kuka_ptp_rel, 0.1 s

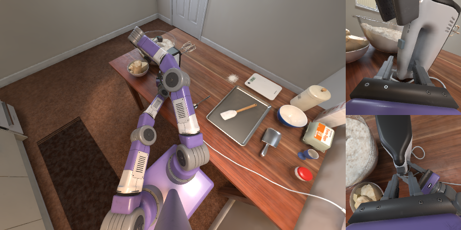R joints 22 47 36 44 106 -96 90, 565 -442 163, -2 -47 -88, -100 4 0, 27. L joints -43 101 30 26 14 -20 122, 560 -475 63, 70 -71 -9, -71 -70 0, 53. Torso joints 19. Camera 17 -45 690, 35 -33 -88, -69 -72 0

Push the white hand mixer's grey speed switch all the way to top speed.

R: PTP_REL {A1 -0.08, A2 -0.04, A3 0.00, A4 -0.01, A5 0.02, A6 -0.08, A7 0.02}
